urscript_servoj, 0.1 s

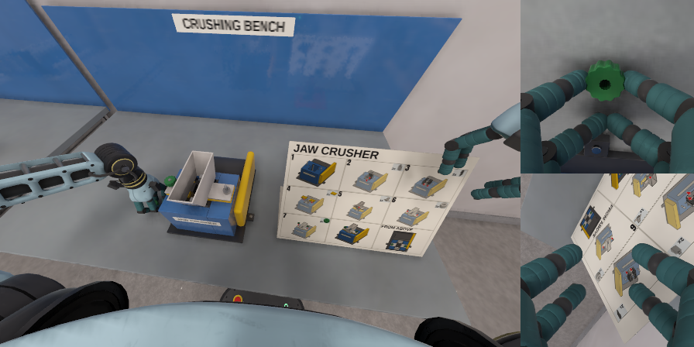R joints 144 81 -109 121 116 -115 15, 331 -332 314, 0 -1 -100, 87 49 0, 36, tips 19 -26 131, 19 26 131, -19 26 131, -19 -26 131. L joints -47 98 24 117 -96 67 37, 373 377 16, 0 0 -100, 100 7 0, 22, tips 19 18 131, 19 -21 131, -19 -6 127, -19 6 127. Torso joints 637. Camera 127 7 550, 60 5 -80, 9 -100 0
servoj([2.5110, 1.4121, -1.8979, 2.1141, 2.0216, -2.0068, 0.2593]) # right
rq_move(172) # right
set_thumb([0.019, -0.026, 0.131]) # right
set_index([0.019, 0.026, 0.131]) # right
set_middle([-0.019, 0.026, 0.131]) # right
set_ring([-0.019, -0.026, 0.131]) # right
servoj([-0.8207, 1.7125, 0.4140, 2.0463, -1.6769, 1.1622, 0.6509]) # left
rq_move(205) # left
set_thumb([0.019, 0.018, 0.131]) # left
set_index([0.019, -0.021, 0.131]) # left
set_middle([-0.019, -0.006, 0.127]) # left
set_ring([-0.019, 0.006, 0.127]) # left
set_torso([0.637])

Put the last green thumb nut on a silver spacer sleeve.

rq_move(171) # right
set_thumb([0.019, -0.026, 0.132]) # right
servoj([-0.8199, 1.7113, 0.4141, 2.0468, -1.6771, 1.1631, 0.6506]) # left
rq_move(239) # left
set_thumb([0.019, 0.002, 0.125]) # left
set_index([0.019, 0.004, 0.120]) # left
set_middle([-0.019, 0.004, 0.122]) # left
set_ring([-0.019, -0.003, 0.122]) # left
